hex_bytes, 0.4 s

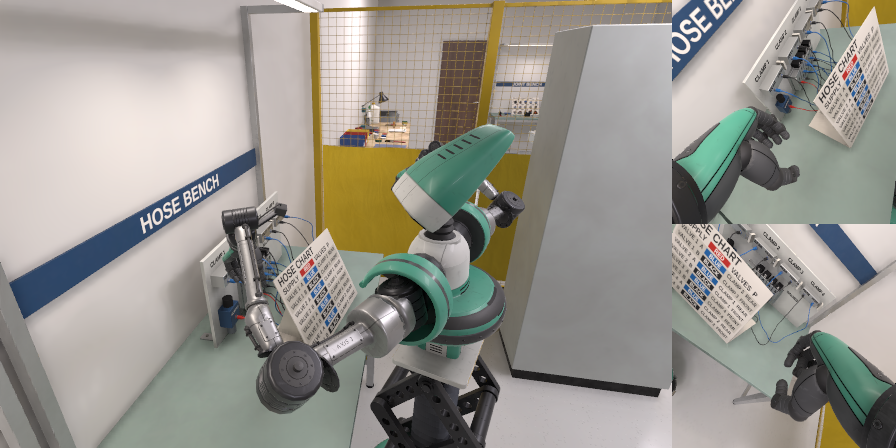R 268 505 1412, 0 100 0, -99 0 10, 10, tips 17 29 106, 17 65 108, 7 43 74, -10 40 66, -22 39 59. L -199 506 819, 26 97 2, 58 -14 -80, 42, tips 15 -18 124, 21 -75 126, 4 -75 125, -13 -75 121, -27 -78 109. Base. Camera 886, 0 40 92, 100 1 0

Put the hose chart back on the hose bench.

800800800800800800E3C80080080080080080080080080080080080080080080045CC067708FF6BB86490D800800800800800800800800800800800800800800800800800800
